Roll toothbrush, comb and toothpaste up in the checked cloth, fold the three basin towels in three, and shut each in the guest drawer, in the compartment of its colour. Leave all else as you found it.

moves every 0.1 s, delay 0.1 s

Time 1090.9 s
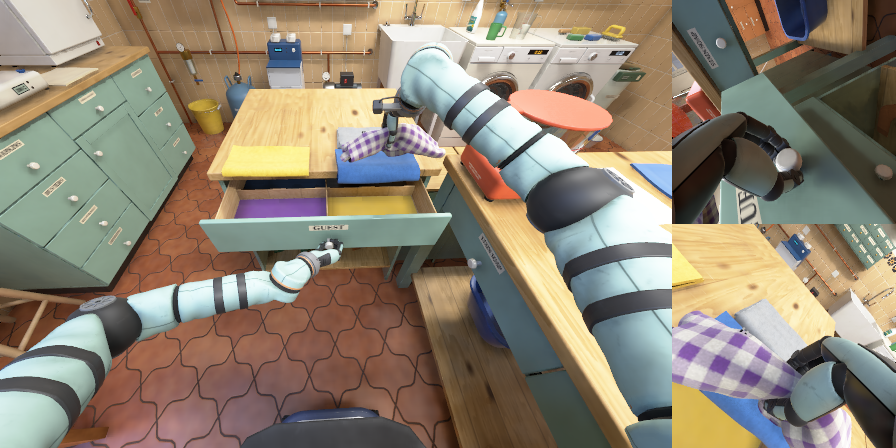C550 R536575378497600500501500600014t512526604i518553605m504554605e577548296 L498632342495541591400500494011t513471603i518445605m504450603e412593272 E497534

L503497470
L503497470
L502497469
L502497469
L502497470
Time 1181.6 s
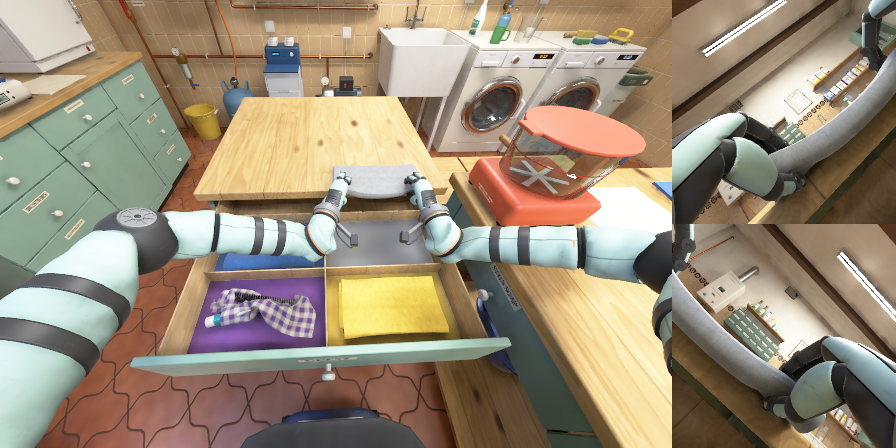C550 R553604365487554583498416554012t513527605i518553605m504551605e608557278 L506601366524556580483583447013t513474604i518448605m503449605e433562293 E497534

Rt500505500i500496500m500494500 Lt500496500i500505500m500506500
Rt500506500i500495500m500493499 Lt500495500i500506500m500506500
Rt500507500i500494500m500493499 Li500507499m500507499
Rt500503499i500493499m500496498 Lt500493500i500508499m500508499
Ri500492499m500497498 Lt500497499i500508498m501508498
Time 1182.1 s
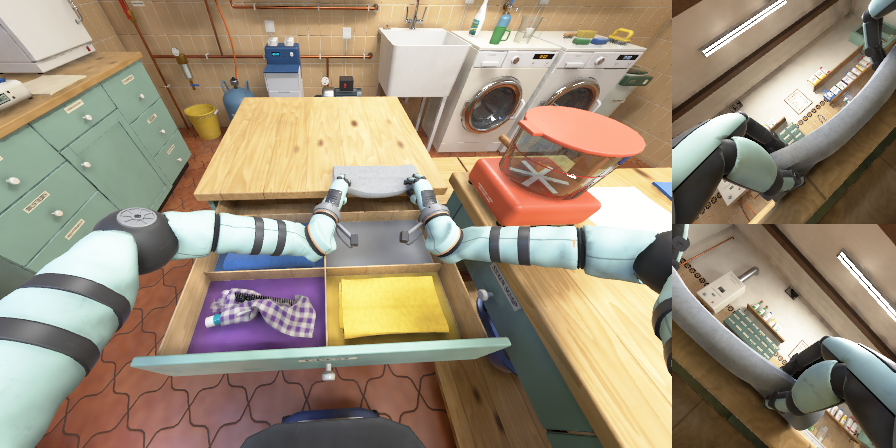C550 R553604365487554583498416554007t512529606i518550606m503548607e608557279 L506601367524556580483583447007t513473606i518453606m503453607e433562293 E497534

Ri500491499 Li500508498m501503498
Rt501511498i500495498m500494498 Lt500490497i499507498m501506497
Rt501516496i499493497m500493498 Lt500484496i498508497m500507497
Rt502520494i499492496m500492497 Lt501480494i498510496m500508496
Rt502520494i499491496 Lt501481495
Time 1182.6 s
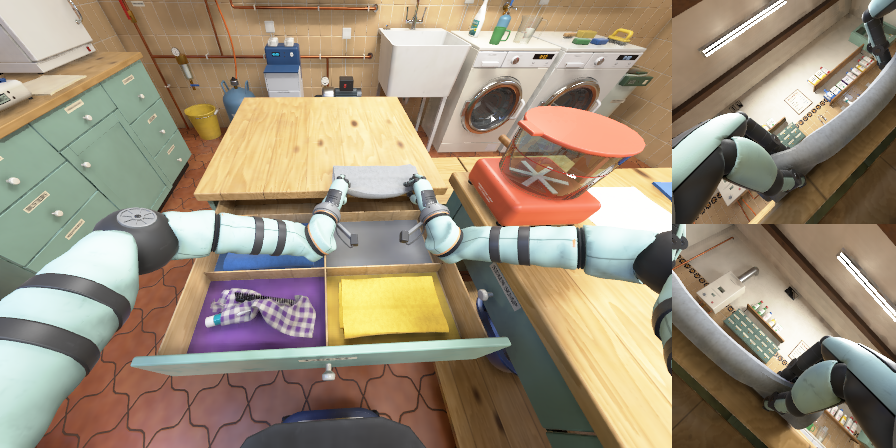C550 R553604365487554583498416554006t512528606i518546607m503547607e608557279 L506601367524556580483583447005t513473606i518455606m503455607e433563293 E497534

Rt502520494i499491496m501492496 Lm501508496
Ri499491496
R499495500498500500500t502520494i499491496 L499494500498500500500
R499489501494500499500i499490496 L499488501494499501500
R499484501492500498500 L499483502493498502500
R498481500492500499500 L499482501492498503500
R498481501492500499500t502521494i500491496 L499482501492498503500
